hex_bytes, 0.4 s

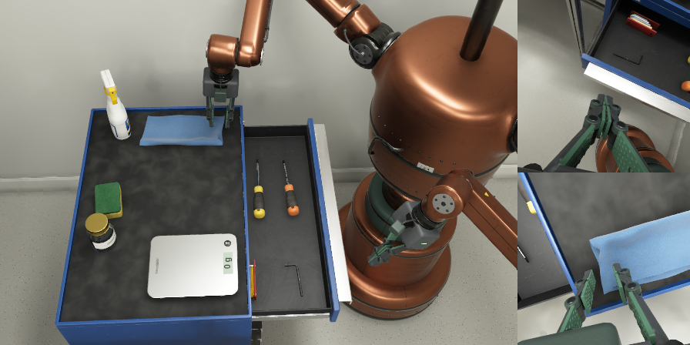R -86 1219 1069, -5 100 0, -100 -5 0, 34. L 314 1206 617, -42 90 -10, -23 0 97, 0. Camera 1369, 2 81 59, 100 -2 0

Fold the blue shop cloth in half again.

7F581785C81F8187E6BB78007FF800800800800FFF
